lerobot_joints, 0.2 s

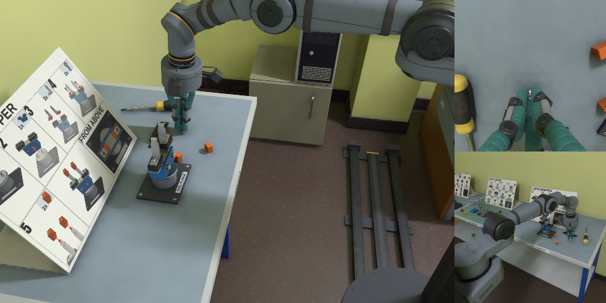R joints 12 2 84 35 -18 66 -92, 736 -159 24, 9 -2 -100, -87 49 -9, 8. Torso joints 825. Base. Camera 436 707 733, 15 -73 -67, -98 -19 -1
{"j1.pos": 11.6, "j2.pos": 2.1, "j3.pos": 83.9, "j4.pos": 34.5, "j5.pos": -18.0, "j6.pos": 66.1, "j7.pos": -92.2, "grip.pos": 6, "t1.pos": 825.0, "forward.pos": 0.0, "left.pos": 0.0, "turn_left.pos": 0.0}

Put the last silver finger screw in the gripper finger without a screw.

{"j1.pos": 11.3, "j2.pos": 2.4, "j3.pos": 81.6, "j4.pos": 37.8, "j5.pos": -17.7, "j6.pos": 65.0, "j7.pos": -91.9, "grip.pos": 0, "t1.pos": 825.1, "forward.pos": 0.0, "left.pos": 0.2, "turn_left.pos": 0.0}
